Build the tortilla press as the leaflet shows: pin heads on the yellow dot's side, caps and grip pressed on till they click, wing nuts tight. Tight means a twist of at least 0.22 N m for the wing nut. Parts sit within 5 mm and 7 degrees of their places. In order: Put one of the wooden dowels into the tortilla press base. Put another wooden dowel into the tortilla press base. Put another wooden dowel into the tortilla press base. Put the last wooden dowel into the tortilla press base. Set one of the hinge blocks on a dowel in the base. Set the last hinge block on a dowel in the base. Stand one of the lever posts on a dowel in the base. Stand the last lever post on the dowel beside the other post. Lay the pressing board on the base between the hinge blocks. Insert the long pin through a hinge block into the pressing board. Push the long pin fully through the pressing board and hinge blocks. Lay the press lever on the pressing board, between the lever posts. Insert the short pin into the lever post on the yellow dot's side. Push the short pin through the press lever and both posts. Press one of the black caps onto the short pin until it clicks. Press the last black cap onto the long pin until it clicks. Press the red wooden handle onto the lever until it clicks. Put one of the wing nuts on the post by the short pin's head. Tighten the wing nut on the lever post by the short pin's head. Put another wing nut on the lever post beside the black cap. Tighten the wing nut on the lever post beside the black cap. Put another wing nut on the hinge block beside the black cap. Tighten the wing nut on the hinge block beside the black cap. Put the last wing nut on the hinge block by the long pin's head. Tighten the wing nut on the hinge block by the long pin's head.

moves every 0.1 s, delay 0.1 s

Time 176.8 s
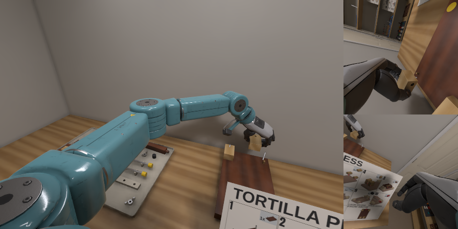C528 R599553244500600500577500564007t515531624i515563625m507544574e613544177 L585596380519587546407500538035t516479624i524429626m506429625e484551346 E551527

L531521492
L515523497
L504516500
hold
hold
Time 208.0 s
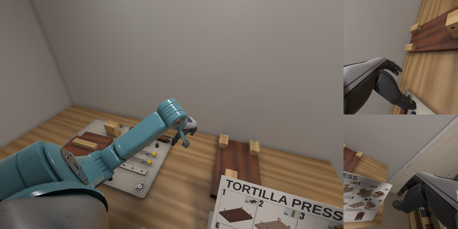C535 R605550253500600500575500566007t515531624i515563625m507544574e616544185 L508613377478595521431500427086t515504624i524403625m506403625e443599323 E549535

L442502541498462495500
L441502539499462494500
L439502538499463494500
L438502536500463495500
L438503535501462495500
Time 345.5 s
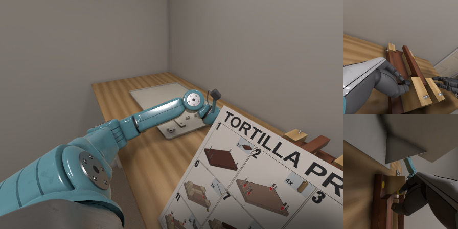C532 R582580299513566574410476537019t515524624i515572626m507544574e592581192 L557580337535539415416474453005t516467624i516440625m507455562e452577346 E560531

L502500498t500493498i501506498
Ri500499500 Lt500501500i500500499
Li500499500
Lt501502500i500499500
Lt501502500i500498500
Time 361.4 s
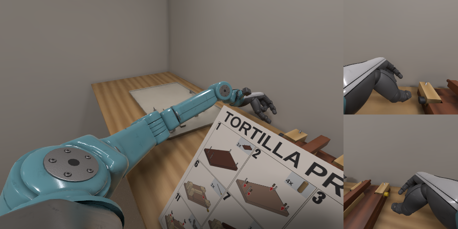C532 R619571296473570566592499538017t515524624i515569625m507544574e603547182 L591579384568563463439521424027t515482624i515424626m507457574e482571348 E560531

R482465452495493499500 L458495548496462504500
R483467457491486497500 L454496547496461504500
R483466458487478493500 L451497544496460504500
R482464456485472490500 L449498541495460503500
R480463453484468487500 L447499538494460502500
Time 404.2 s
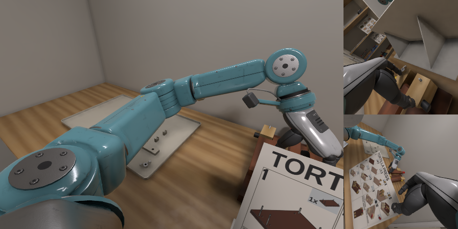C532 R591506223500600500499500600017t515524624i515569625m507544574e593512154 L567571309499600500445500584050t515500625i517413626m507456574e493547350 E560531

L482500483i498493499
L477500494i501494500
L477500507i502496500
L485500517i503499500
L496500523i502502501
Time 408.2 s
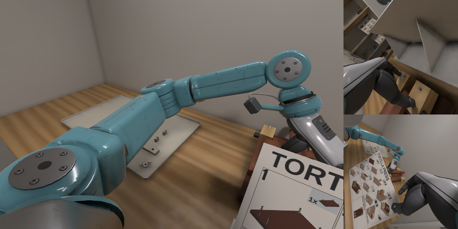C532 R591506223500600500499500600017t515524624i515569625m507544574e593512154 L566571305500600500444500583051t515500625i512411626m507456574e493547350 E560531

Li504493499
Li504496499
hold
L499500499i503501500
L502500502i502504501
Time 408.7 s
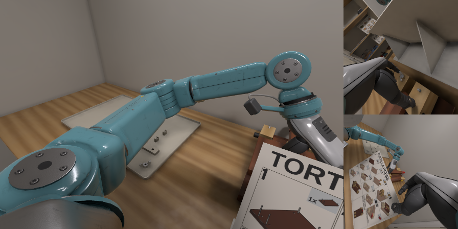C532 R591506223500600500499500600017t515524624i515569625m507544574e592512154 L565571304500600500444500583057t515500625i515400624m507456574e493548350 E560531

L505498505t500499500i500505502
L504489505t501496498i499506501
L502479502500499500500t501491492
L502474497498493503500t500489485i499501500
L503476493495486506500t500490485
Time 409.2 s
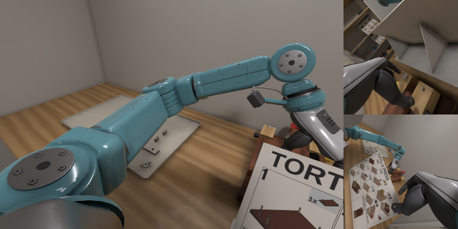C532 R591506223500600500499500600017t515524624i515569625m507544574e593512154 L567567305499600500445500583048t516494622i516406625m507456574e495546349 E560531

L506494487492481509500t501490489e502493499
L508514482490478510500t501488495
L507524485491480508500t501492498
L504523493493485505500
L501514498496491503500t500499500
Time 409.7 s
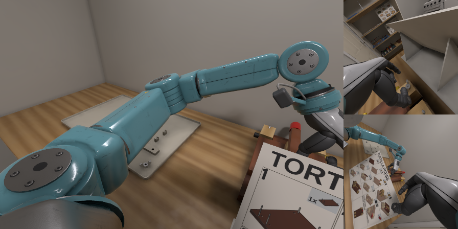C532 R591506223500600500499500600017t515524624i515569625m507544574e593512154 L569566298488598485421500562031t517477606i515405625m507456574e496544349 E560531

Lt500501500
hold
hold
hold
Lt500502500
Lt499499499i500513501m500500499
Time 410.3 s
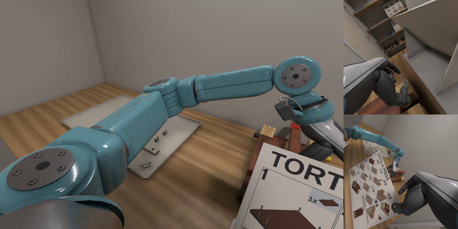C532 R591506223500600500499500600017t515524624i515569625m507544574e593512154 L570570298486597480417500555031t517477606i515405625m507456574e495546349 E560531

Lt500503500i500503500m500500501
Lt500500501i500506493
Lt500500501i500507485
Lt500499500i501511483
Li501510490
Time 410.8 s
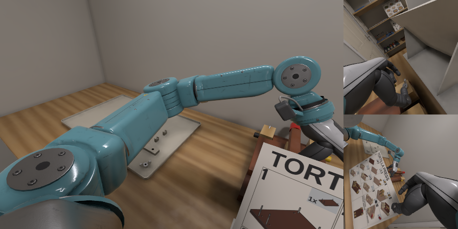C532 R591506223500600500499500600017t515524624i515569625m507544574e593512154 L570570298486597480417500555025t517478607i515419615m507456575e495546349 E560531

Li501510496
Lt500504500
Li501505499
Lt500498499i501504498m500500499
Lt501487497i502512495m500500497
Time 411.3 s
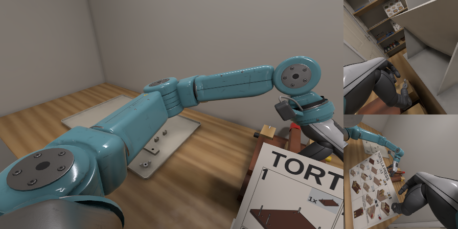C532 R591506223500600500499500600017t515524624i515569625m507544574e593512154 L570570298486597480417500555022t517481606i517431607m507456575e495546349 E560531

Lt500496500i500502501m499500500
Lt500498501m500500501
Lt500501500i500499501m500500501
Lt501491497i502509496m500500497
Lt500499500i500501500m500500501
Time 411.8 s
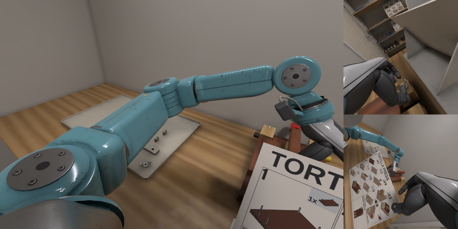C532 R591506223500600500499500600017t515524624i515569625m507544574e593512154 L570570298486597480417500555012t517473606i518436607m506457574e495546349 E560531

Li499495502m500500501
Lt500504502
L500504500
L500509500
L500513501
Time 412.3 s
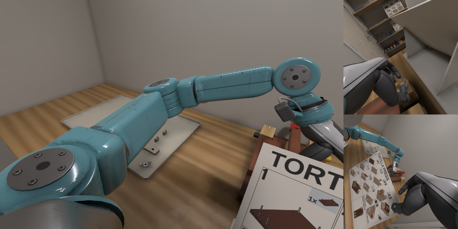C532 R591506223500600500499500600017t515524624i515569625m507544574e593512154 L570571297486597480417500555013t517472606i518433608m506457574e495546349 E560531

L500513501
L500509500500504499500
L500505499500512499500
L501501499500523500500
L501501499500532501500
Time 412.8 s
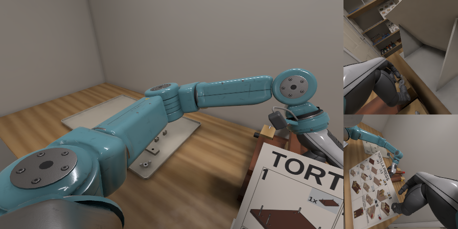C532 R591506223500600500499500600017t515524624i515569625m507544574e593512154 L569575298485597482424500564013t517473606i518433608m506457574e495550349 E560531

L501500499500538500500
L501500499500540500500e536496479
L501500499500541500500i500501500
L500500498501541500500t498499500
L500500498501541500500e534488471
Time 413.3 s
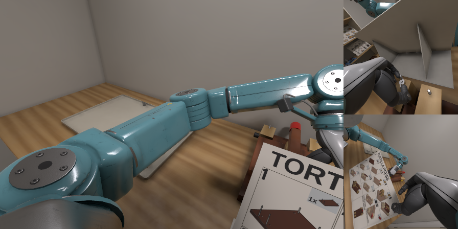C532 R591506223500600500499500600017t515524624i515569625m507544574e593512154 L570575298477597495481501598014t519474607i517432608m506457574e512549340 E560531

L499500498501540501500t496499499e530478472
L499500499501530501500t496498499i500502500e520479479
L499500499500515500500i500503499
L499501500500505500500t495497498
Lt494496498
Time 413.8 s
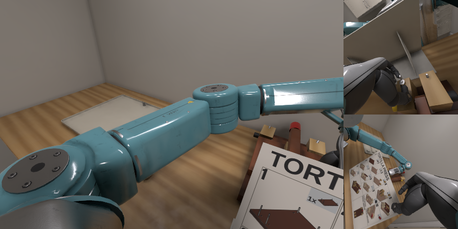C532 R591506223500600500499500600017t515524624i515569625m507544574e593512154 L570575298477597506529501596016t520475607i517432608m506457574e524542329 E560531

Lt494496498i501504499
L500500500501498500500t496497498i501503499
L500499501500486500500t498496498i501504498m500500499
L500496501500477500500t499494498i501506498m500500497
L500485501500482500500t499493498i501507497
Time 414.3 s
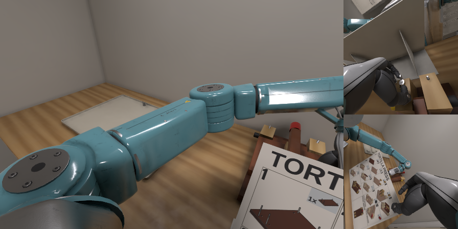C532 R591506223500600500499500600017t515524624i515569625m507544574e593512154 L569575298476597504516500599014t518473606i517432608m506457573e522543331 E560531

L496474502500491499500t500497499i501505498e490486509
L482472510500489497500t500502501i500499500m500500501e474487522
L468478522500482495500t500509502i499491502m500500502e450493537
L460487539500477494500t498513502i498487501m500500502e432500542
L461495552500475493500t498514505i498485505m500500502e427504536
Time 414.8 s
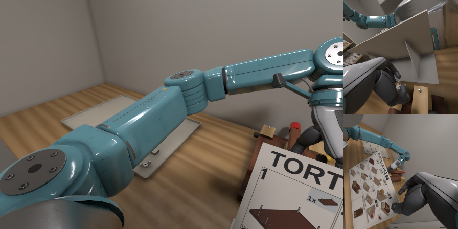C532 R591506223500600500499500600017t515524624i515569625m507544574e593512154 L561564304481598498488499599016t518474606i517431608m506457573e509539342 E560531

L470501560501473493500t497515512i498484514e431506526
L481503564502473494500t499516515i499484516e444504515
L493505566503474494500t502513511e460503508
L503504566504474494500t502508506i500495504e474501504
L511504560504476495500t501503502i500499501e489500502
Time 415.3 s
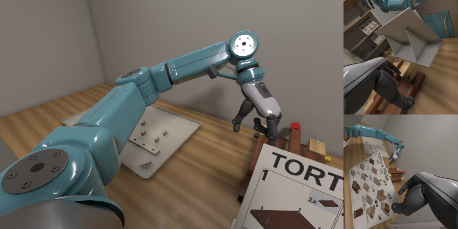C532 R591506224500600500499500600017t515524624i515569625m507544574e593512154 L551566336495600496443501582051t517498623i515407625m506457574e477541354 E560531

L515501548504480496500t500501501
L511500527503488498500t498500500
L505500509
hold
L501500499501500500500
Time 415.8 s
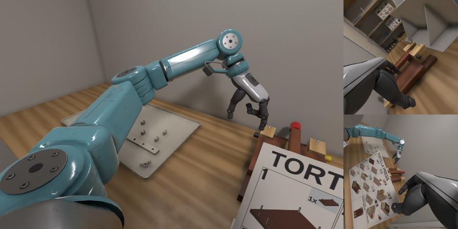C532 R590506223500600500499500600017t515524624i515569625m507544574e593512154 L555566353500600499425501567053t515499625i515407626m506457574e475541354 E560531

hold
hold
hold
Le505509500
Le507518499
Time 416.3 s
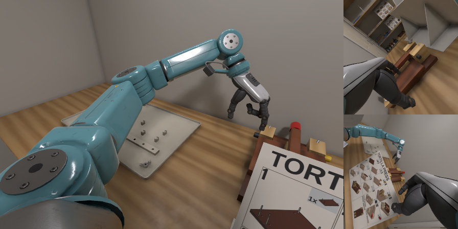C532 R590506223500600500499500600017t515524624i515569625m507544574e593512154 L555566352500600500425500566053t515499625i515407626m506457574e475540354 E560531

Le509520499
Le509518498
Le511517498
Le512518497
Le513519496
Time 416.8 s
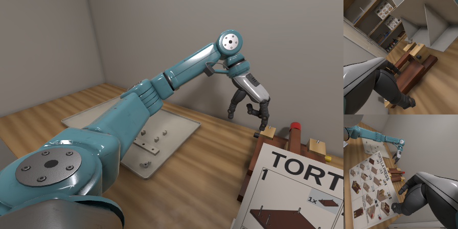C532 R591506223500600500499500600017t515524624i515569625m507544574e593512154 L555566352500600500425500566053t515499625i515407626m506457574e479550353 E560531

Le514518494
Le515517493
Le516517493
hold
Le506505497
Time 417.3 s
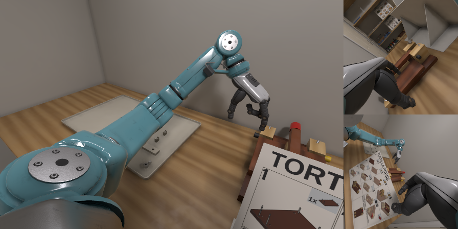C532 R591506223500600500499500600017t515524624i515569625m507544574e593512154 L555566352500600500425500566053t515499625i515407625m506457574e486559351 E560531

hold
hold
hold
hold
L488502503500494500500e481502505
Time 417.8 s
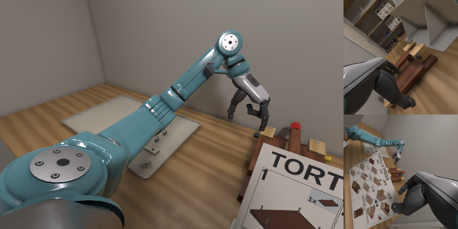C532 R591506223500600500499500600017t515524624i515569625m507544574e593512154 L555566352500600500425500567053t515499625i515407625m506457574e488561350 E560531

L475503505500488500500e461502509
L462505510500481500500
L455506515499477500500
L452507519499476500500
L453506522500476500500e433493494
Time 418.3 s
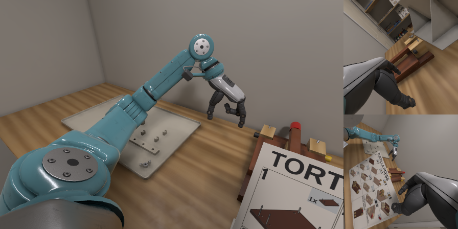C532 R590506223500600500499500600017t515524624i515569625m507544574e593512154 L538568357500600500409500542053t515499625i515407625m506457574e467562353 E560531

L457505522500478500500
L465504519500482500500e453485490
L472504517500485501500e472500491
L475505517500485501500e488517492
L471505520500483500500e491526490
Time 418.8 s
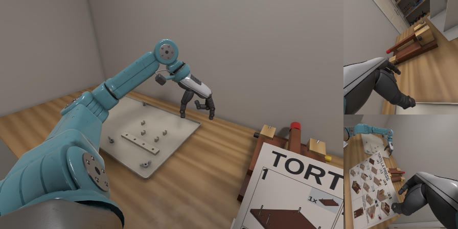C532 R591506223500600500499500600017t515524624i515569625m507544574e593512154 L520571367500600500400500509053t515499625i515407625m506457574e440557348 E560531

L460506528500477500500e491531487
L450507537499472501500e492531486
L447509542499469501500
L449509544500468501500
L450509545500468501500
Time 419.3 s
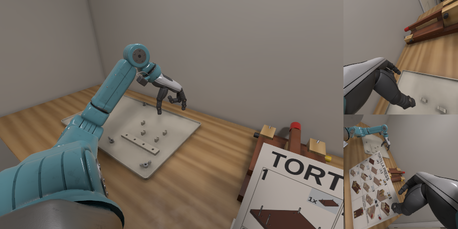C532 R591506223500600500499500600017t515524624i515569625m507544574e593512154 L497574384501600500407501463053t515499625i515407625m506457574e436572342 E560531

L452509547500469501500
L454511549500469502500
L456512551500468502500
L459512552500468501500
L462514551500469501500
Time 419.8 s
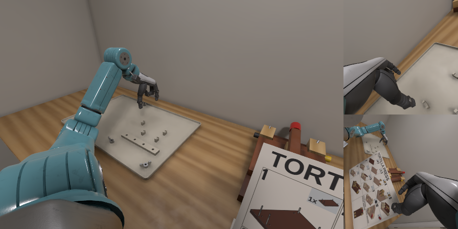C532 R591506223500600500499500600017t515524624i515569625m507544574e593512154 L473578410501600500441500419053t515499625i515407625m506457574e433574340 E560531

L468517546500472501500
L476519538501477501500
L486522525501484501500
L494521513501491501500
L499514504501496500500
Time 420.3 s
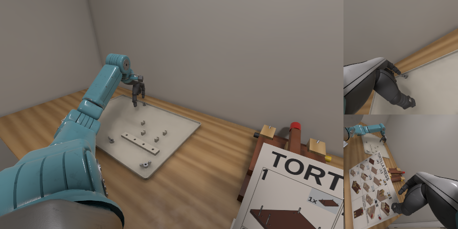C532 R591506223500600500499500600017t515524624i515569625m507544574e593512154 L460587428500600499477500403053t515499625i515407625m506457574e434568343 E560531

hold
hold
L500501500
hold
hold
L501508502
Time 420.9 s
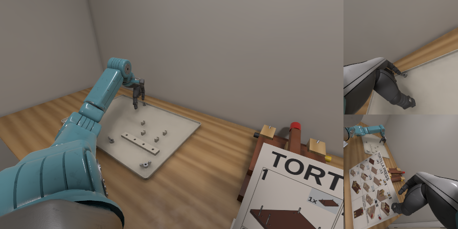C532 R591506223500600500499500600017t515524624i515569625m507544574e593512154 L460589429500600500479501402053t515499625i515407625m506457574e435570342 E560531

L503515503
L502516503
L501511501
L500507500
L500506500
